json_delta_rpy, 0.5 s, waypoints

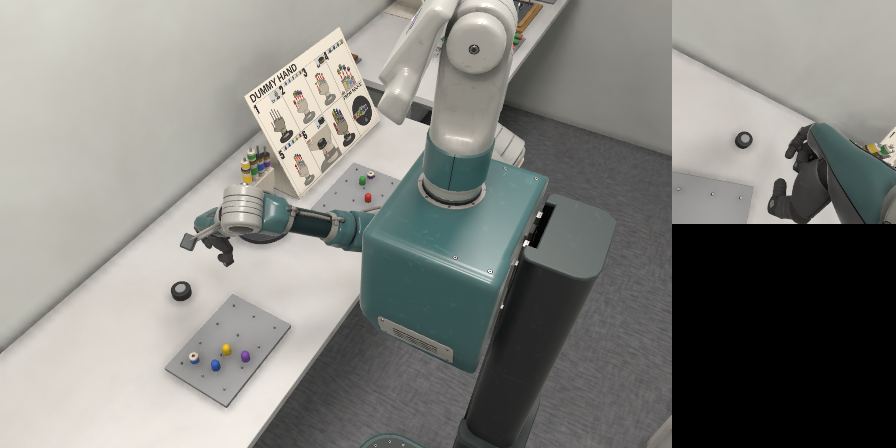R 513 -42 923, 1 0 -100, 95 -31 1, 17, tips 17 24 107, 17 70 108, 6 43 74, -10 40 66, -21 39 59. Base. Camera -84 516 1809, 35 -61 -71, -87 -50 0

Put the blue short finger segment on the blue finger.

{"arm": {"position": {"x": -36.7, "y": 150.9, "z": -109.5}, "rotation": {"roll": -0.1, "pitch": 0.0, "yaw": -9.2}, "thumb": {"thumb_x": 0.0, "thumb_y": 0.1, "thumb_z": 0.0}, "index": {"index_x": 0.0, "index_y": 0.2, "index_z": 0.1}, "middle": {"middle_x": 0.0, "middle_y": 0.0, "middle_z": 0.1}, "ring": {"ring_x": -0.1, "ring_y": 0.6, "ring_z": -0.8}, "little": {"little_x": 0.2, "little_y": -0.1, "little_z": -0.6}}, "base": {"forward": 0.1, "left": -0.1, "turn_left": 0.0}}
